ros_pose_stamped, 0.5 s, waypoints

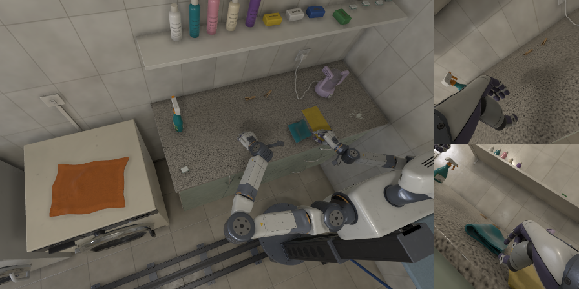R 476 -143 37, 67 24 -71, 66 25 71, 12, tips 15 28 124, 15 66 125, 6 43 74, -10 40 66, -21 39 59. L 500 313 162, 8 -11 -99, -100 0 -9, 47, tips 15 -15 125, 21 -78 125, 4 -78 125, -13 -78 122, -28 -80 109. Base. Camera 123 729 1196, 37 -23 -90, -34 -94 10
right_pose: {position: {x: 0.4763, y: -0.1427, z: 0.0372}, orientation: {x: 0.527, y: 0.758, z: 0.313, w: 0.221}}
right_gripper: {position: 0.0116}
right_thumb: {thumb_x: 0.0148, thumb_y: 0.0280, thumb_z: 0.1241}
right_index: {index_x: 0.0153, index_y: 0.0657, index_z: 0.1250}
right_middle: {middle_x: 0.0058, middle_y: 0.0434, middle_z: 0.0738}
right_ring: {ring_x: -0.0097, ring_y: 0.0401, ring_z: 0.0659}
right_little: {little_x: -0.0214, little_y: 0.0389, little_z: 0.0594}
left_pose: {position: {x: 0.5002, y: 0.3131, z: 0.1617}, orientation: {x: 0.703, y: -0.708, z: 0.068, w: 0.008}}
left_gripper: {position: 0.0475}
left_thumb: {thumb_x: 0.0152, thumb_y: -0.0154, thumb_z: 0.1247}
left_index: {index_x: 0.0208, index_y: -0.0780, index_z: 0.1252}
left_middle: {middle_x: 0.0043, middle_y: -0.0777, middle_z: 0.1251}
left_ring: {ring_x: -0.0126, ring_y: -0.0780, ring_z: 0.1218}
left_little: {little_x: -0.0278, little_y: -0.0801, little_z: 0.1092}
base: {forward: 0.0000, left: 0.0000, turn_left: 0.000}

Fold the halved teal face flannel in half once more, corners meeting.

right_pose: {position: {x: 0.4695, y: -0.1427, z: 0.0418}, orientation: {x: 0.521, y: 0.763, z: 0.311, w: 0.220}}
right_gripper: {position: 0.0127}
right_thumb: {thumb_x: 0.0147, thumb_y: 0.0246, thumb_z: 0.1241}
right_index: {index_x: 0.0152, index_y: 0.0690, index_z: 0.1250}
right_middle: {middle_x: 0.0057, middle_y: 0.0435, middle_z: 0.0740}
right_little: {little_x: -0.0209, little_y: 0.0387, little_z: 0.0591}
left_pose: {position: {x: 0.5004, y: 0.3130, z: 0.1615}, orientation: {x: 0.703, y: -0.708, z: 0.068, w: 0.008}}
left_gripper: {position: 0.0477}
left_thumb: {thumb_x: 0.0152, thumb_y: -0.0155, thumb_z: 0.1247}
left_index: {index_x: 0.0209, index_y: -0.0778, index_z: 0.1251}
left_middle: {middle_x: 0.0043, middle_y: -0.0779, middle_z: 0.1251}
left_ring: {ring_x: -0.0126, ring_y: -0.0781, ring_z: 0.1218}
left_little: {little_x: -0.0280, little_y: -0.0803, little_z: 0.1094}
